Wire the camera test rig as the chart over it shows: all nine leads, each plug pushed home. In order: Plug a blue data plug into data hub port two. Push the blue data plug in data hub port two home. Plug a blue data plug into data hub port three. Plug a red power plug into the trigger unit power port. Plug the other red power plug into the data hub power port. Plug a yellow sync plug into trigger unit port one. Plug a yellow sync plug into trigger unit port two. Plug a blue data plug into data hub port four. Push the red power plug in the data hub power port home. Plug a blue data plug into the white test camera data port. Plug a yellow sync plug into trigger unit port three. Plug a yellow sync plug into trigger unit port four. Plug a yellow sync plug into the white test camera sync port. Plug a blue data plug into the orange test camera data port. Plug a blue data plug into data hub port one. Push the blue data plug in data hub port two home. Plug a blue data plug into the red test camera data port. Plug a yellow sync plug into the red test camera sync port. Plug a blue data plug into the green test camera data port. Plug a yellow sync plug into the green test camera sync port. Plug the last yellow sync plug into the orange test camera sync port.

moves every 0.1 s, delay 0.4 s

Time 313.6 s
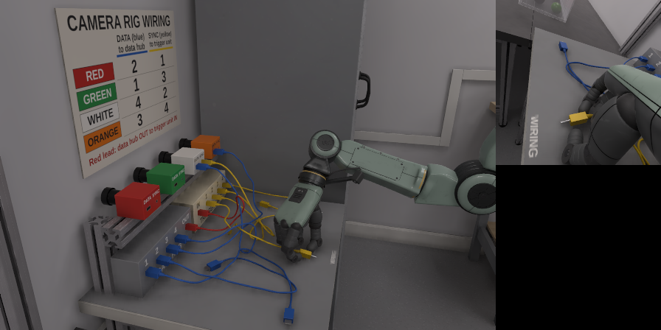C521 R532630437508599487429496430016t522531628i523579631m508553583r487548576e626589444

hold
R500499500t500501500
R500497500t499501500
R500493500t499502500
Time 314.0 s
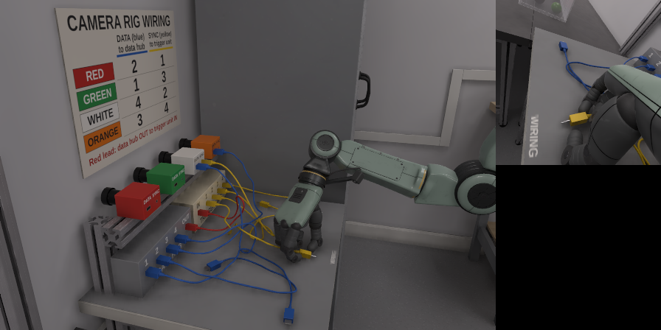C521 R532630437508599487429497429017t522530628i523579631m508552589r487548580e626589444

R500488500t500503500
R498482499500502501500
R495479497500505500500
R490481494501512500500
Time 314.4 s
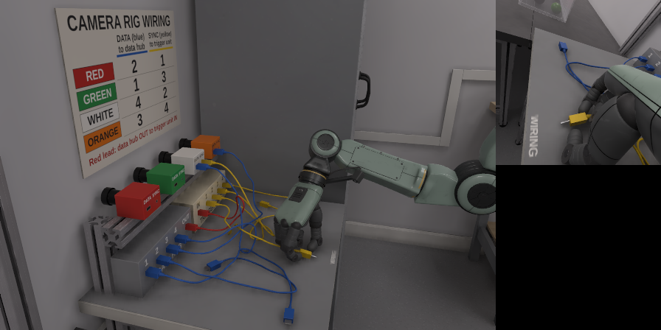C521 R532630437508599487429496430015t523531629i523579631m508552589r487548580e626589444

R484484491502520500500
R481488488502525500500
R478489486502527500500
R478490486503528501500
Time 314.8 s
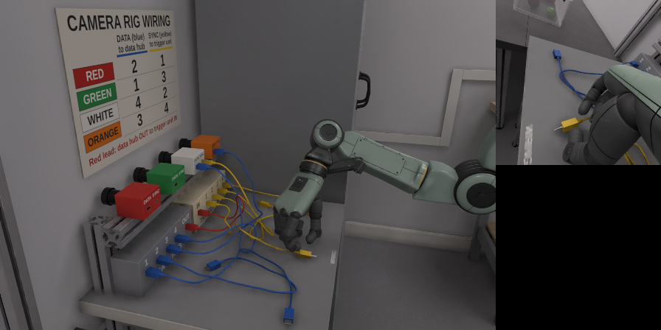C521 R531622437507599486427496432013t522534629i523579631m508552589r487548580e625589444

R477491487503528501500
R477492488502528501500
R476492488502528501500
R475496491502528501500
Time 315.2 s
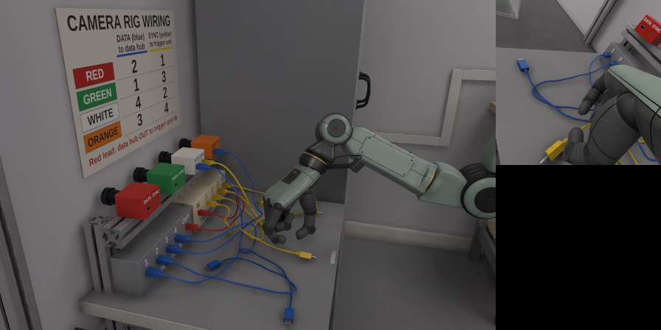C521 R522616432504599487407499462012t522534629i523579631m508552589r487548580e626589439

R474499493501529502500
R473501495501529502500
R473502496501528502500
R473502496501528502500
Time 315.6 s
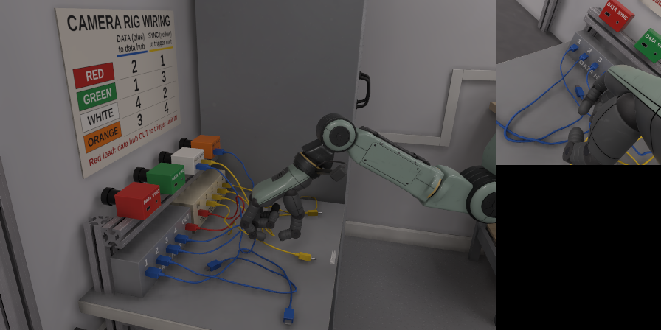C521 R512613426499600490400499505012t522534629i523579631m508552589r487548580e623589433

R474502496500528502500
R475503497500526502500
R476505500501522502500
R480507505501514501500
